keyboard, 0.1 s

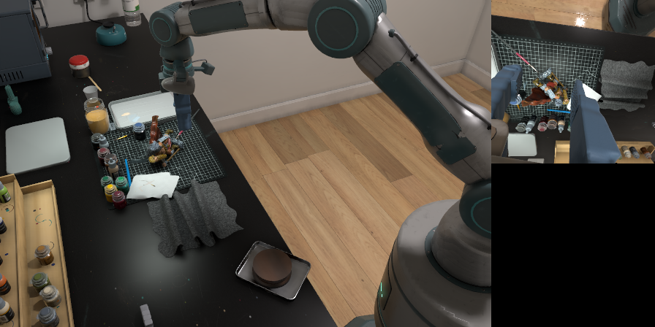R -148 634 872, 1 100 -6, 21 -6 -98, 78. Camera 760, 0 66 75, 100 0 0

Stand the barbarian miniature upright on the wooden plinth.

> a3 q3
